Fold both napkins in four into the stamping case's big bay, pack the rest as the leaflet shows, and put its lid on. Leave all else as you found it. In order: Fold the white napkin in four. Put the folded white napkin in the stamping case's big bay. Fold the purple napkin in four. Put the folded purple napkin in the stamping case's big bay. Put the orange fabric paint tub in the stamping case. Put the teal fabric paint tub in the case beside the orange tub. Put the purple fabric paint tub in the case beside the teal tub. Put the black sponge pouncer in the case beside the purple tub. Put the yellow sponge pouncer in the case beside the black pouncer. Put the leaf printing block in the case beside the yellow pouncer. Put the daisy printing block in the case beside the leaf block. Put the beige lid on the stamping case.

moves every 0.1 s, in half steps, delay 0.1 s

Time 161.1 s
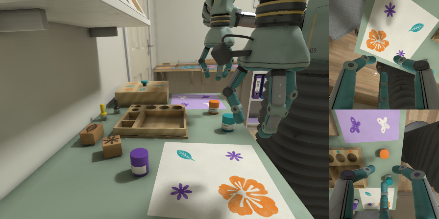C520 R544527403501600501584499445037t500470646i522512645m478512645e558472470 L539533320500600500424500565038t500531646i522488645m478488645e582484265

R511510441500448500500 Lt500498500i504497501m496497501
R511508441500450500500 Li504498501
R511508441500450502500 L504496502
R511508441498450502500 Lt500501501
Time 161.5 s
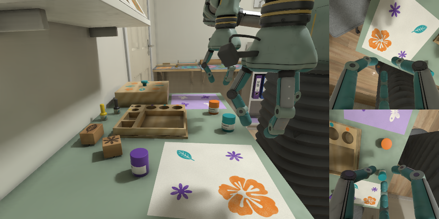C520 R546529393501600501596499471041t500471646i525514647m475514647e556471461 L540533319500600499423500564039t500528646i524486646m477486646e582484264

R513508439498450500500
R511508439498450500500
R511508441500450500500
R511508441500450500500
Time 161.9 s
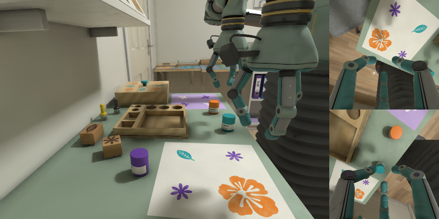C520 R547530383501600501600499498041t500471646i525514647m475514647e556471452 L540533319500600499423500564041t500529647i525486647m476485646e582484264

R512508443500450500500
R512508447500452500500
R510508458498460500500
R509506468498470502500
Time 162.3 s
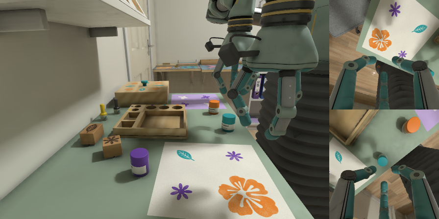C520 R548532374501600501597499525041t500471646i525514647m475514647e556470443 L540533319500600499423500564041t500529647i525486647m476485646e582484264

R507504482
hold
R504498498500496500500
hold
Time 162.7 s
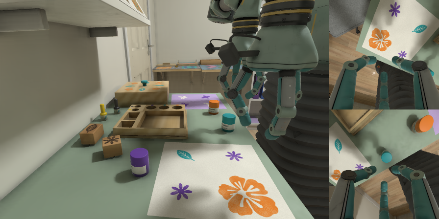C520 R549533371500600501594500535041t500471646i525514647m475514647e556471441 L540533319500600499423500564041t500529647i525486647m476485646e582484264

hold
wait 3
R502496504 L504496502
R504494504 L504494504
hold
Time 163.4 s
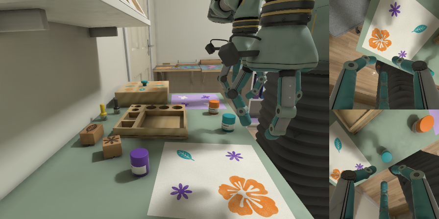C520 R549533371501600501593499536041t500471646i525514647m475514647e556470441 L540533319500600499423500564041t500529647i525486647m476485646e582484264

R504496502
L502496502
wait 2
B503503500
B512511502
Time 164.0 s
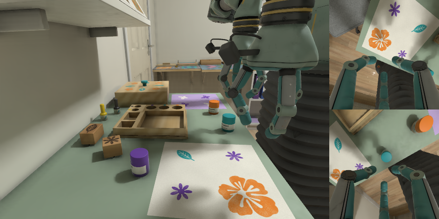C520 R549532371501600501593499536041t500471646i525514647m475514647e556470440 L540533319500600499423500564041t500529647i525486647m476485646e582484264

B524521504
L494504494500500498500 B534528505
B538532505
B535530505
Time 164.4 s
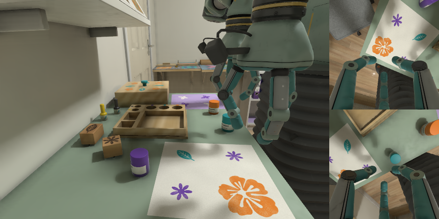C520 R537532362500600501593499537041t500471646i525514647m475514647e541471430 L529533310500600499422501563041t500529647i525486647m476485646e569484254

B526523504
B513512502
hold
hold
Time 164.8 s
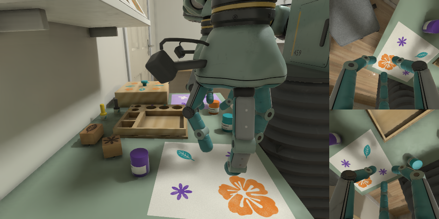C520 R527533353501600501593499537041t500471646i525514647m475514647e533470425 L518533301501600499422501562041t500529647i525486647m476485646e562483248

hold
hold
hold
hold
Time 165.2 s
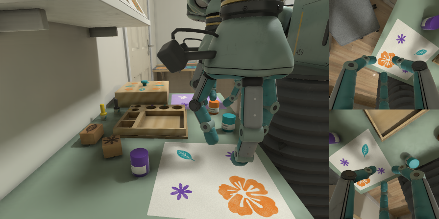C520 R528532355501600501593499537041t500471646i525514647m475514647e533470424 L520533302500600499422501562041t500529647i525486647m476485646e563484248

hold
hold
hold
hold
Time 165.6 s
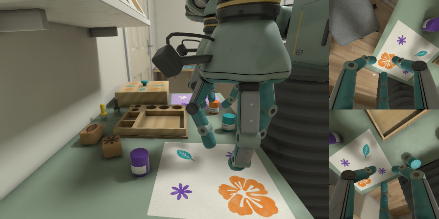C520 R528532354500600501593499537041t500471646i525514647m475514647e533470424 L520532302500600499422501562041t500529647i525486647m476485646e562483248

hold
E499496
E496476
E491446
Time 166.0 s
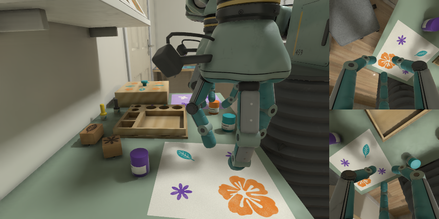C520 R528533354501600501593499537041t500471646i525514647m475514647e533470424 L519533302500600499422501562041t500529647i525486647m476485646e562484248

E486417
E484405
E486415
E491444
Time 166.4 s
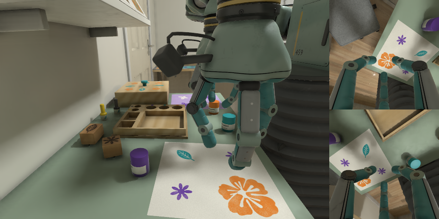C520 R528532354501600501593499537041t500471646i525514647m475514647e533470424 L519533302500600499422501562041t500529647i525486647m476485646e562484248

hold
hold
hold
hold
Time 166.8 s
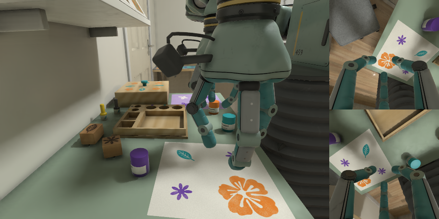C520 R528532354501600501593499537041t500471646i525514647m475514647e533470424 L519533302500600499422501562041t500529647i525486647m476485646e562484248

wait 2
E500503
E500519
E500546
E500573
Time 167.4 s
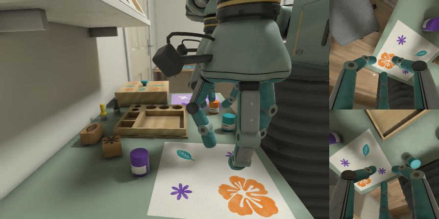C520 R528532354501600501593499537041t500471646i525514647m475514647e533470424 L519533302500600499422501562041t500529647i525486647m476485646e562484248

E500584
E500572
hold
hold
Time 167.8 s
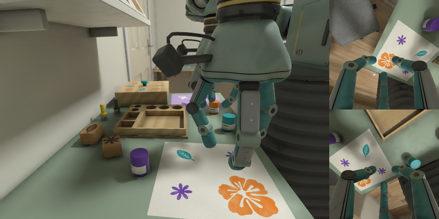C520 R528532354501600501593499537041t500471646i525514647m475514647e533470424 L519533302500600499422501562041t500529647i525486647m476485646e562484248

hold
hold
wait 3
R502508502 L502510502
R502524502 L502526502
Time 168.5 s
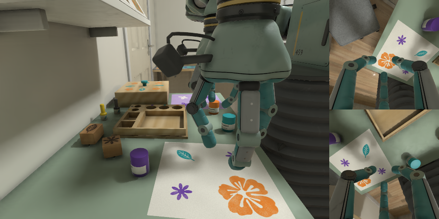C520 R528533354501600501593499537041t500471646i525514647m475514647e533470424 L519533302500600499422501562041t500529647i525486647m476485646e562484248

R500552502 L504554502
R500578502 L504578504
R498596502 L506596501
R498600500 L506600501
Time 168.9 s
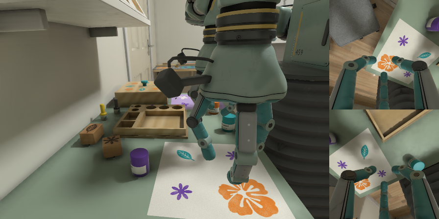C520 R527541354501600501593499537041t500471646i525514647m475514647e532478424 L520542302501600499422501562041t500529647i525486647m476485646e563488248

R500584500 L504584502
R500562500 L502560504
R502534500 L500534504
hold
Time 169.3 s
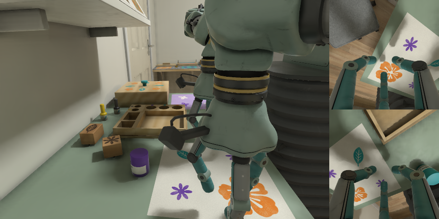C520 R527555354501600501593499537041t500471646i525514647m475514647e532485423 L520555302501600499422501562041t500529647i525486647m476485646e563493248

L502504502
hold
hold
hold
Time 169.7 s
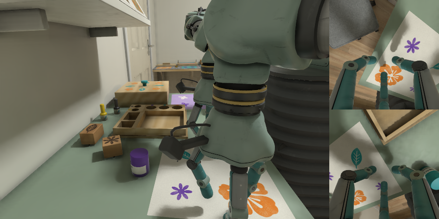C520 R527556354501600501593499537041t500471646i525514647m475514647e532486423 L520557302500600499422501562041t500529647i525486647m476485646e563493248

R504506502 L502504502
R504514502 L500514502
R504524504 L500522502
R502526504 L500526504
R502524504 L500522504
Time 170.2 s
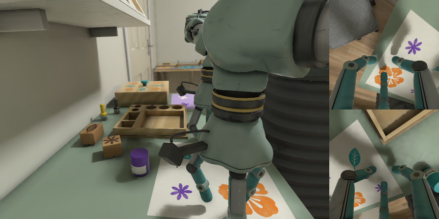C520 R527559354501600501593499537041t500471646i525514647m475514647e532488423 L520560302501600499422501562041t500529647i525486647m476485646e563495248

R502518504 L500518504
L500510502
hold
R500506502m499501500 Lm499500501
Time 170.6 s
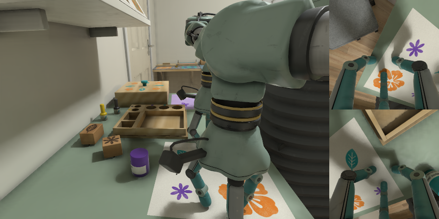C520 R527561354501600501593499537041t500471646i525513647m475513646e532489423 L519562303500600499422501562041t500529647i525486646m476485646e563496248

Ri500501500
Ri501502500
Rm499501501 Lm499501501
Rt500504501i496498501m503499501 Lt500495500i496502500m503503500
R502506500i497498501 L502504502
R502506498t500505500i496498500m503498500 L502504504t500495500m503503500
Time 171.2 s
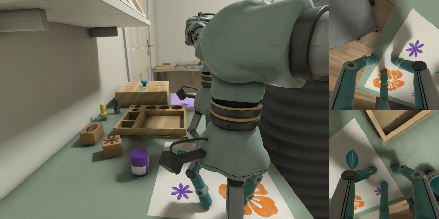C520 R527561354500600501593499537038t500474647i524514647m476514647e532489423 L519562303500600499422501562036t500525647i523486646m477487646e563496248

Rt500506500i495497500m504497500 L505504506t500495500i496502500m503502500
R502506496t500506500m504497500 L505504506t500495500i496502500m503502500
R502506496498500500500t500505500i495497500m504498500 L505504506t500496500i496502500
Rt500505500i495497500m504498500 L505504506t500496500i496502500m503502500
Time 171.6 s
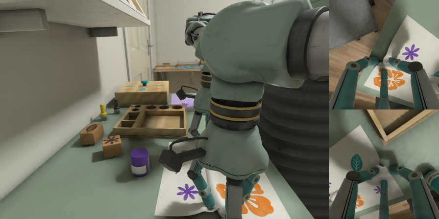C520 R527561354500600501593499537028t500480647i521512647m481511646e532489422 L519562303500600499422500562027t500520646i520488646m481489646e562496249

Rt500505500i495497500m504498500 L503504506t500496500i497502500
R504506498t500505500 L503504508t500496501i497502501m503502501
R504506496t500505500i496497500m504498500 L503504508t500496501i497502501
Rt500505500i496497500m504498500 L505504508t500496500i496503500m503502500
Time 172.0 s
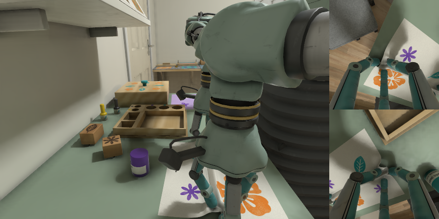C520 R527561353500600500593500537018t500486647i517509647m485509646e532489422 L519561304500600499422500562019t500515647i517490647m484491646e562496249

R502506496t500505500i496498500m503498500 L505506508t500495500i495503500m504502500
R502506496t500505500i496498500m503498500 L505506508t500495500i495503500m504502500
R502506496t500505500i496498500m503498500 L505504508t500496500i496503500
R504506496t500504500i496498500m503498500 Lt500496500i496503500m503502500
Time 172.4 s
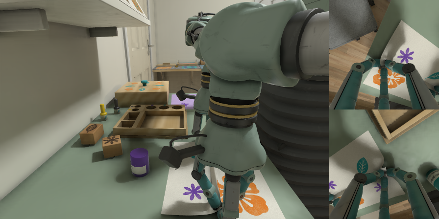C520 R527561352500600500593500537007t500493646i512507646m489507646e532490421 L519562305500600499422500562008t500509646i512493647m488493646e561496249

Rt500504500i496498500m503498500 Lt500496500i496503500m503502500
Rt500504500i496498500 Lt500496500i496502500m503502500
Rt500499500i496498500m503497500 Lt500496500i496502500m503502500
Rt500499500i495497500 Lt500501500i495503500m504503500
Rm504496500
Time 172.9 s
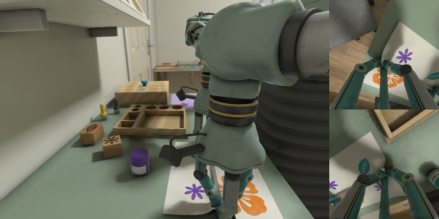C520 R527561352500600500593500537003t500494647i510506647m491506647e532490421 L519561305500600499422500562003t500506647i510494647m491494647e561496250

Ri495497500m500499500 Lt500500499i498501499m505504499
Ri494497499 Lm506504499
R502498500500500500500i493497499 L502496502i496502498m503502499
R502486500 L502484502t500494497i491505496m507504496
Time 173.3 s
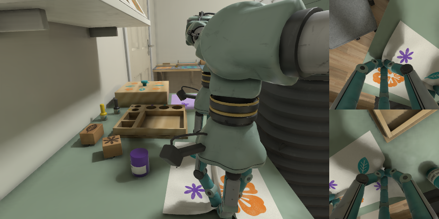C520 R527561352500600501593499537002t500492647i508504648m491505647e532489421 L520561305500600499422501562002t500508647i509495647m493495647e561496250

R504468498t500504498i495498497m504498498 L502466500t500490494i486508492m511507492
R504448500t500508496i491495494m509495495 L504448500t500487493i483509490m515509490
R504442502t500512494i486492490m514492492 L506442501
R502448504t500513493i484490489m516491491 L506450503
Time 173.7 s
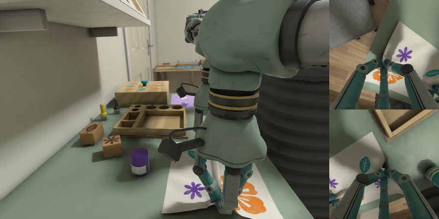C520 R527556351500600501593499537001t500493647i507504648m491505647e532485421 L520557305500600499422501562001t500508647i508496647m493496647e561493249

R502466502t500513493 L504466504
hold
hold
hold
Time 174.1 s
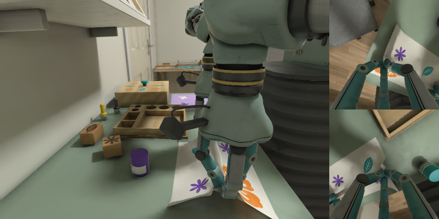C520 R527551351500600501593500537001t500493647i507504648m491505647e532482421 L520552305500600499422501562001t500508647i508496647m493496647e561492249

R502496502
L502496502
hold
hold
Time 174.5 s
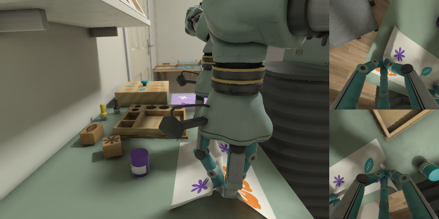C520 R527551351500600501593499537000t500493647i507504648m491505647e532482421 L520551305500600499422501562001t500508647i508496647m493496647e561492249

hold
hold
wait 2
R510484501500500496500 L512482501500498496500
R522468500499500492500 L522466500499498492500
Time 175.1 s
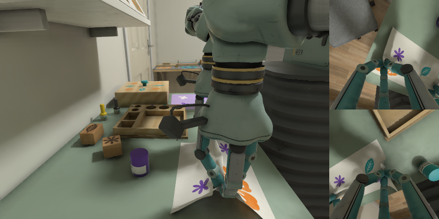C520 R527551351500600501593499537000t500493647i507504648m491505647e532482421 L520551305500600499422501562001t500508647i508496647m493495647e561492249

R538444496499500486500 L540442498499498486500
R554430494498498482500 L556428498498498480500
R572426493497498474500 L574424496497498474500
R590434491496496466500e501500494 L590430495494498466500
